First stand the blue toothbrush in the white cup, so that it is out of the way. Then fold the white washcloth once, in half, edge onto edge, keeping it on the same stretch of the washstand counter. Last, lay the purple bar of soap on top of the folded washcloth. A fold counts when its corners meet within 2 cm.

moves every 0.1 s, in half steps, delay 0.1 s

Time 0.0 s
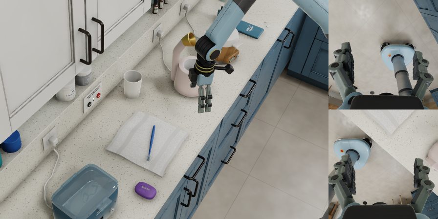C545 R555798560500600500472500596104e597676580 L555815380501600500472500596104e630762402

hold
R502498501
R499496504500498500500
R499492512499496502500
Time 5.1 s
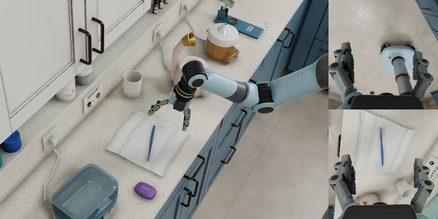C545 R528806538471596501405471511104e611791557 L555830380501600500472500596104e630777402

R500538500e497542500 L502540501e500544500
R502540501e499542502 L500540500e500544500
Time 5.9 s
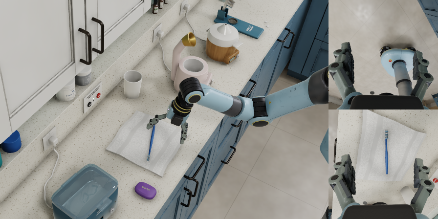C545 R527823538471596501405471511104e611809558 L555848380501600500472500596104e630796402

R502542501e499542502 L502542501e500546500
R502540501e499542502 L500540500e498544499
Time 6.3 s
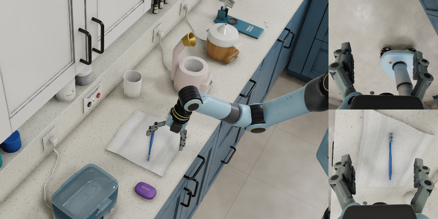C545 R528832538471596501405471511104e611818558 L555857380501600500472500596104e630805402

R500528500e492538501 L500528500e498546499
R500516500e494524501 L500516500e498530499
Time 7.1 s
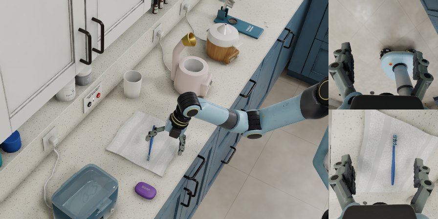C545 R527837538471596501405471511104e610823558 L554861380501600500472500596104e630811402

R471514511500500477460
R463516512499500472460
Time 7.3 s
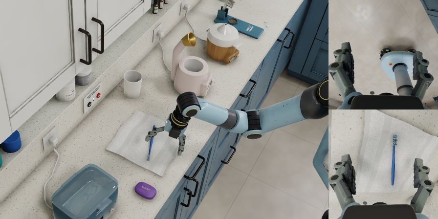C545 R526838539475597501404475511096e605820556 L555861380501600500472500596104e630811402

R463516512499498472460
R465514513499498474460
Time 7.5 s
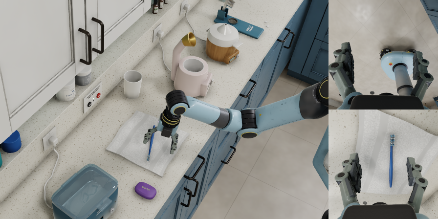C545 R521840540486599500402486511070e599815553 L554862380501600500472500596104e630811402

R467512513500500477471
R480508507501500486500
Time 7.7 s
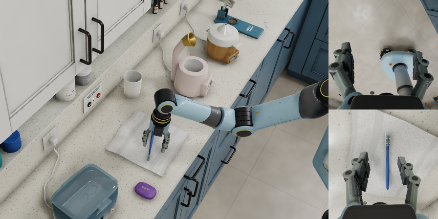C545 R518842542496600500401496510041e594810550 L555861380501600500472500596104e630811402

hold
hold
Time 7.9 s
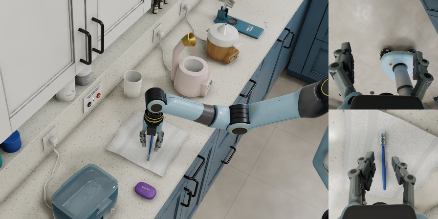C545 R516842542501600500401501510034e592808549 L554862380501600500472500596104e630811402

hold
R500522503499504502500
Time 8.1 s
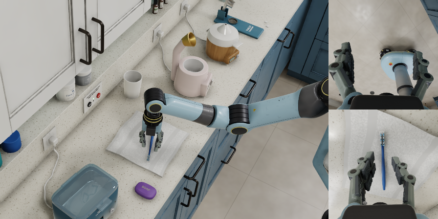C545 R516842542500600500401500510034e592808549 L555861380501600500472500596104e630811402

R499540504
R500532503500504500500
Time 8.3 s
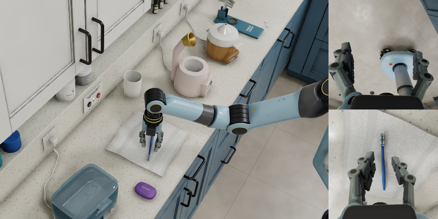C545 R516845543500600500401500512034e593809549 L555862380501600500472500596104e630811402

R500510500
hold
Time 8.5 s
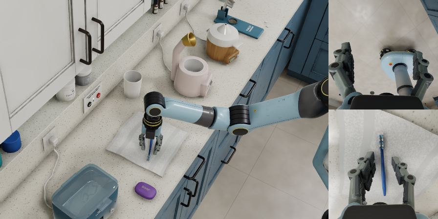C545 R516848543500600500401500513034e593809549 L554862380501600500472500596104e630811402

hold
R502500501
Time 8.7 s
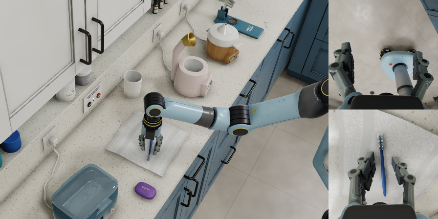C545 R516848543500600500401500513034e593809549 L555862380501600500472500596104e630811402

R502504501
R500508500
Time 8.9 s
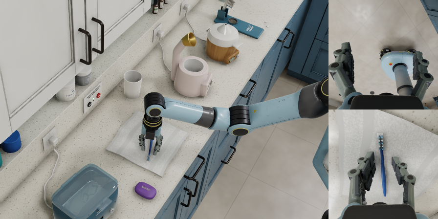C545 R516848543500600500401500513034e593809549 L555862380501600500472500596104e630811402

R500512500
R501512498
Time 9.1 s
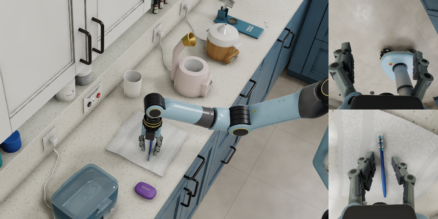C545 R516850543500600500401500513034e594810549 L555862380501600500472500596104e630811402

R503510500
R502510501
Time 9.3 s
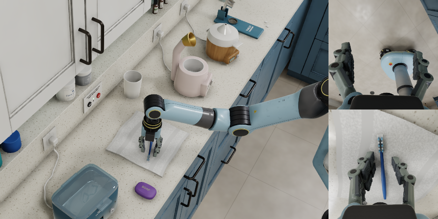C545 R516851543500600500401500513034e594810549 L555862380501600500472500596104e630811402

R500498500
hold
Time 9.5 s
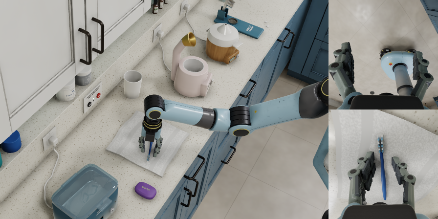C545 R516850543500600500401500513034e594810549 L555861380501600500472500596104e630811402

hold
hold
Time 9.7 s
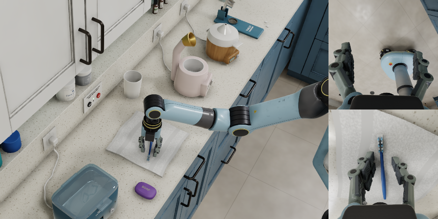C545 R516850543500600500401500513034e594810549 L555862380501600500472500596104e630811402

hold
R502500501
hold
R502498501
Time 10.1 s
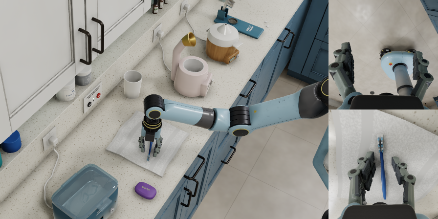C545 R516850543500600500401500513034e594810549 L555862380501600500472500596104e630811402

R502496501500500500490
R500496500500500500490
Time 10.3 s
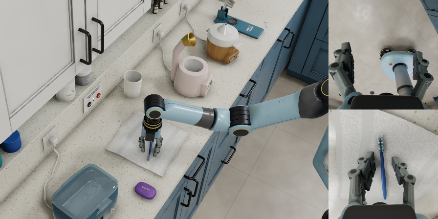C545 R516850543500600500401500513033e594810549 L555862380501600500472500596104e630811402

R500498500500500500490
R501498498500500500475
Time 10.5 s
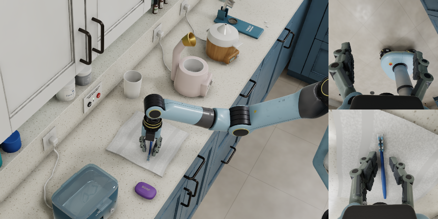C545 R516850543500600500401500513024e594810549 L555862380501600500472500596104e630811402

hold
hold
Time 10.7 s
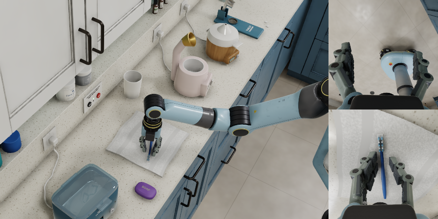C545 R516850543500600500401500513024e594810549 L555862380501600500472500596104e630811402

hold
hold
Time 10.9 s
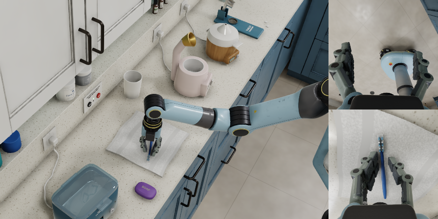C545 R516850543500600500401500513013e594810549 L555862380501600500472500596104e630811402

hold
hold
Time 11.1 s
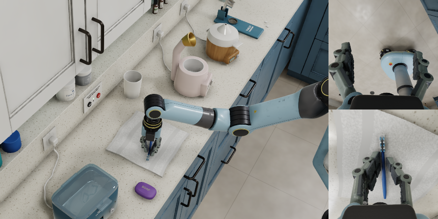C545 R516850543500600500401500513012e594810549 L555862380501600500472500596104e630811402

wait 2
R494458508500506507500
R487420513499514514500
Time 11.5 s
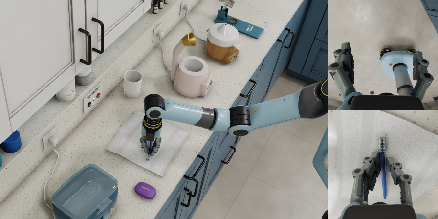C545 R516849543500600500401500513012e594810549 L555862380501600500472500596104e630811402

R480416520500522520500
R477440523500528523500
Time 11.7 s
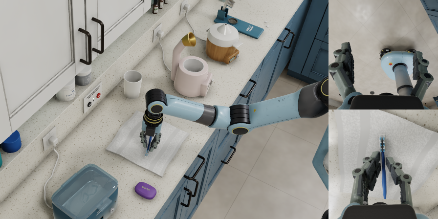C545 R514840544493600500402493519012e593808552 L555862380501600500472500596104e630811402

R473458525499530524500
R475466526498528526500
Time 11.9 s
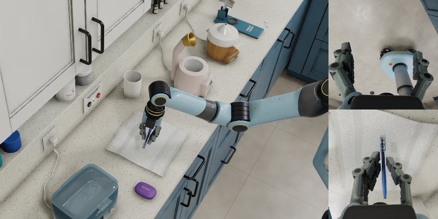C545 R511834547484599501406485530012e594808554 L555862380501600500472500596104e630811402

R475468526499528527500
R475470526501530526500
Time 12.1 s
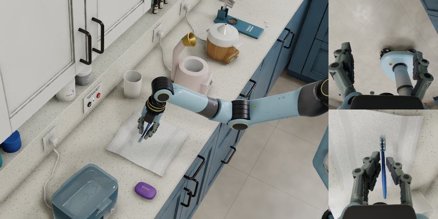C545 R509831550475597502411476539012e595809557 L555862380501600500472500596104e630811402

R475470526501530526500
R475470526499528527500
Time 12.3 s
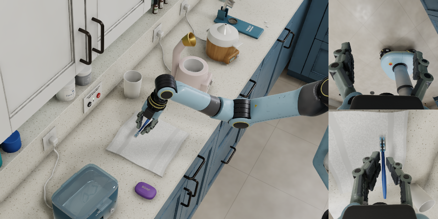C545 R506828552467594506418469549012e596809559 L555862380501600500472500596104e630811402

R476472527499528527500
R476470527499530527500
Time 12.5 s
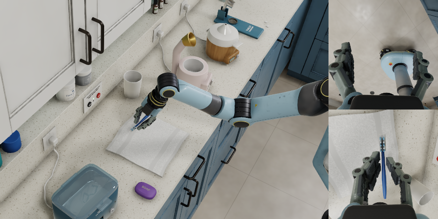C545 R503825555459591509427461556012e597810561 L555862380501600500472500596104e630811402

R476470527501530526500
R476470527501528526500
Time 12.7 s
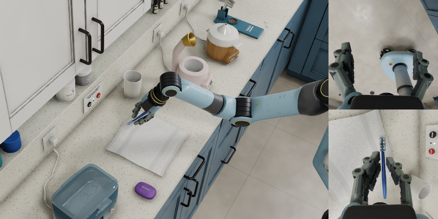C545 R501823557453587513435456562012e598810561 L555862380501600500472500596104e630811402

R476470527501528526500
R478470529499528527500
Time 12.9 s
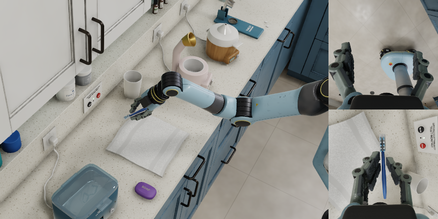C545 R498819561446582519449450570012e598811562 L555862380501600500472500596104e630811402

R478470529498530526500
R480470533498530526500
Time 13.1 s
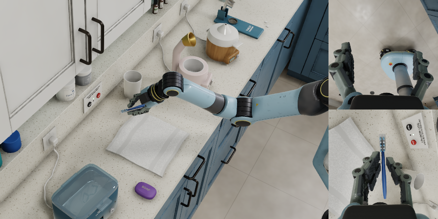C545 R496816564440576525462446575012e599811562 L555862380501600500472500596104e630811402

R482470534501530526500
R482472537501530526500
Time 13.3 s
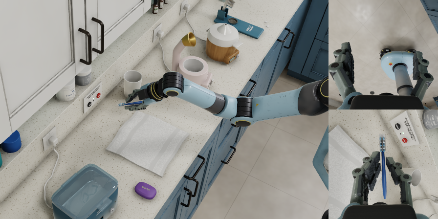C545 R494813568437571531475444579012e598811562 L555862380501600500472500596104e630811402

R482472537498530526500
R484472538498528526500
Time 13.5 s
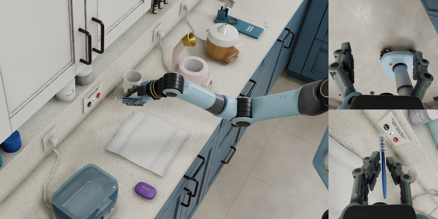C545 R492810571434565538489442581012e598811561 L555862380501600500472500596104e630811402

R486474542498530526500
R489474544496530525500
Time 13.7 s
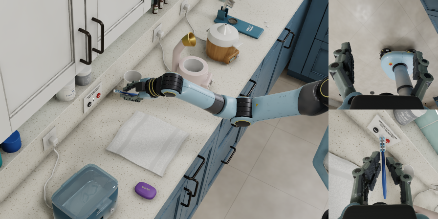C545 R490807576433560544503443582012e598810561 L555862380501600500472500596104e630811402

R490474545496530525500
R491474548496530525500
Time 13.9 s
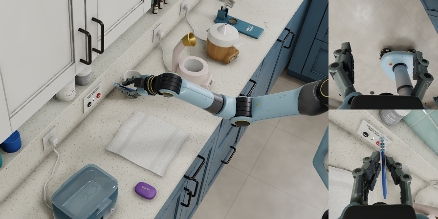C545 R489804580433554550517445582012e597810561 L555862380501600500472500596104e630811402

R491476551496530525500
R493476552496530525500
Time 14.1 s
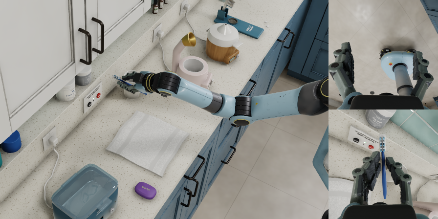C545 R487802585434549557531449580012e596808561 L555862380501600500472500596104e630811402

R496478558495530524500
R497480560495530524500
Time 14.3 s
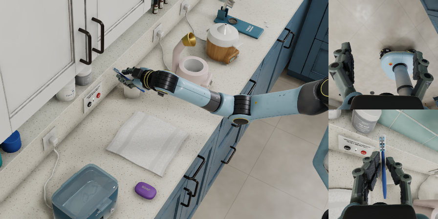C545 R487800591436544563544453577012e595807562 L555862380501600500472500596104e630811402

R498480562493530525500
R500482563492528524500
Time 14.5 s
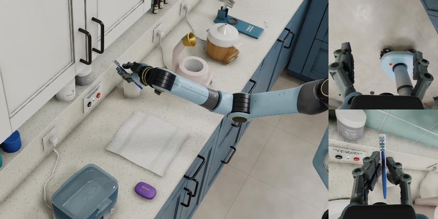C545 R486798598440541569556459573012e594805562 L555862380501600500472500596104e630811402

R502482567492528524500
R504484571492530524500
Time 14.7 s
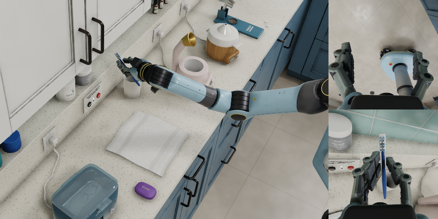C545 R486796604444538573566467568012e593802564 L555862380501600500472500596104e630811402

R507484573489530524500
R508486574489528524500
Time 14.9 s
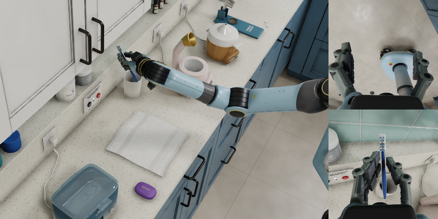C545 R486794612449535578576475561012e591799565 L555862380501600500472500596104e630811402

R511486581489528524500
R510488579490526523500
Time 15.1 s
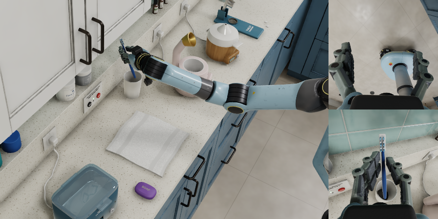C545 R487793620454534582583485553012e589795566 L555862380501600500472500596104e630811402

R508492549492516514500
hold
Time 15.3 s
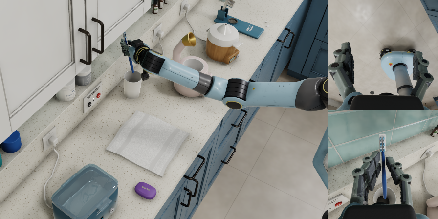C545 R488792628459534585589493546012e588792567 L555862380501600500472500596104e630811402

R503498500
hold
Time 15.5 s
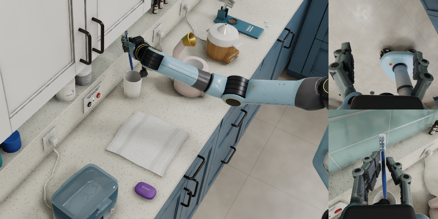C545 R488792629459534585589495545012e588792568 L555862380501600500472500596104e630811402

R502506501
R503540500
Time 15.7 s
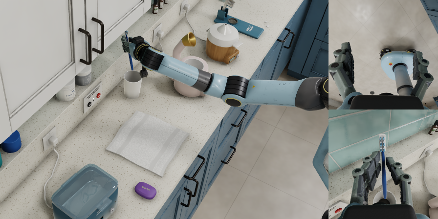C545 R488792628459534585589494546012e588792568 L555862380501600500472500596104e630811402

R504576498
R505590494
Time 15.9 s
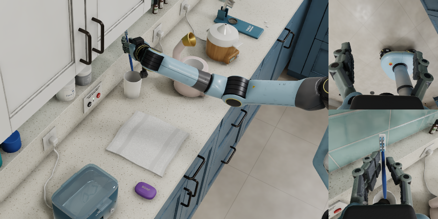C545 R489797628459534585589494545012e590795567 L555862380501600500472500596104e630811402

R507584490
R511576489
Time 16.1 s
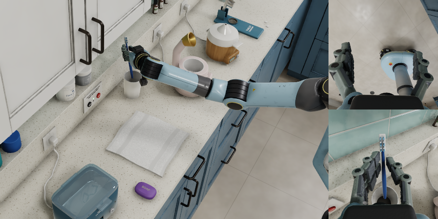C545 R489807628459534585589494545012e591798567 L554862380501600500472500596104e630811402

R511570489
R509554489
